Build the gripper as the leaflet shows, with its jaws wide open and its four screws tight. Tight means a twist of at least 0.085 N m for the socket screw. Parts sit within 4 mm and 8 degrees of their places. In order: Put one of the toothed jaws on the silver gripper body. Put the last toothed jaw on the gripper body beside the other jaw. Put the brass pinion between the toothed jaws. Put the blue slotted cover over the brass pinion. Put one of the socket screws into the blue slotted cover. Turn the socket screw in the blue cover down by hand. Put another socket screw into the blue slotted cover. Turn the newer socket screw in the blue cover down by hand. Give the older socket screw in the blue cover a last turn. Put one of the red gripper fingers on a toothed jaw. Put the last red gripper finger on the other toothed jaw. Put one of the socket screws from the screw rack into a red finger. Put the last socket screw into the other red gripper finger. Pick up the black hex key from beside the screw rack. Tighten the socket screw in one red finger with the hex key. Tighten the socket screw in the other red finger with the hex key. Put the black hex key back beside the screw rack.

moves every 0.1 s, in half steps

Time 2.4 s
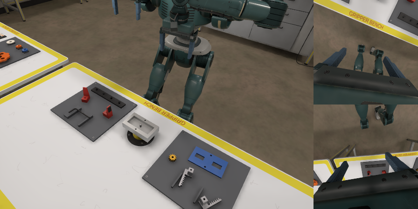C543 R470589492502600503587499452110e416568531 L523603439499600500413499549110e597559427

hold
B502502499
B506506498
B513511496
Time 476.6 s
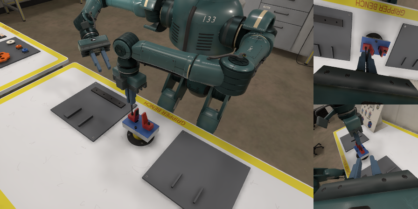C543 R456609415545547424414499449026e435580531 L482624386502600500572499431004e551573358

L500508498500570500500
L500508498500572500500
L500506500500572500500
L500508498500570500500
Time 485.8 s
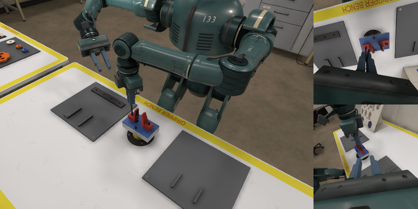C543 R456609415545547424414499449026e435580531 L482624386502600499547498412004e551573358

L500508500500556502500
L500506498502556502500
L498508498502556500500
L498508500500558500500
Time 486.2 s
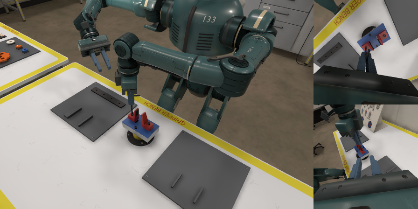C543 R456609415545547424414499449026e435580531 L481624386501600499508499400004e551574358

L498508500500558500500
L498506500500558500500
L500506500500558502500
L500508500500558502500
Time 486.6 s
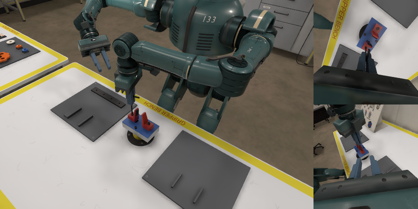C543 R456609415545547424414499449026e435580531 L481624387501600498461499408004e551574358

L498506500500556500500
L498506500500556500500
L498508498502556500500
L500508498502558502500
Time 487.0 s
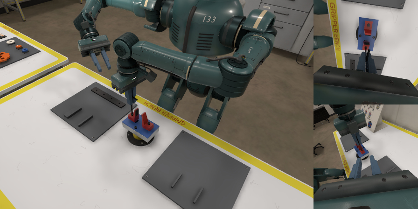C543 R456609415545547424414499449026e435580531 L481624387501600498427499431004e551575358

L500506500500558502500
L498506500500558500500
L498508500500558500500
L498508500500556500500
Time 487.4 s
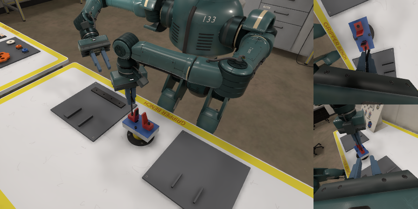C543 R456609415545547424414499449026e435580531 L481624388500600498405499468004e551575358

L498506500500556500500
L500506500500556500500
L500508500502556502500
L500508500502558500500
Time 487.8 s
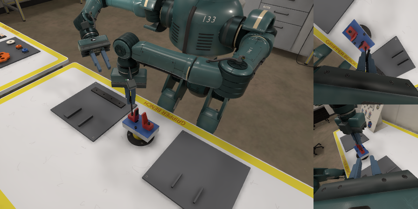C543 R456609415545547424414499449026e435580531 L481624388499600498400499503004e551575358

L500508500500558500500
L500508500500558500500
L500508500500556500500
L500506500500556500500
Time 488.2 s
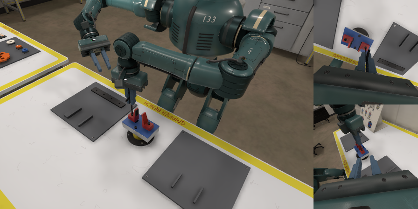C543 R456609415545547424414499449026e435580531 L482624388499600499412499548004e551575358

L500508500500558500500
L500508500502558500500
L500508500502558500500
L498508500500556498500
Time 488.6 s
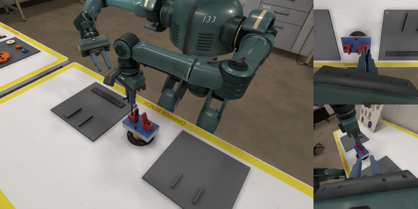C543 R456609415545547424414499449026e435580531 L482624388498600500440499580004e551576357

L500508500500556500500
L500508500500554500500
L500508500500534500500
hold
